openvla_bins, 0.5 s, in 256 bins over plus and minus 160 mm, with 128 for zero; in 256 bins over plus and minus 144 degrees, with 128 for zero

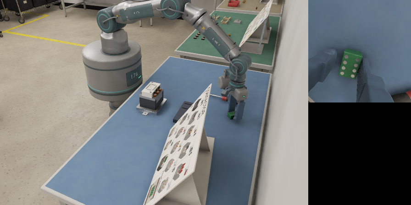R 367 45 1171, 3 83 56, -27 -54 80, 42. Base. Camera 732, -2 -82 -57

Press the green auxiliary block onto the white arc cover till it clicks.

128 128 128 128 128 128 0 128 128 128
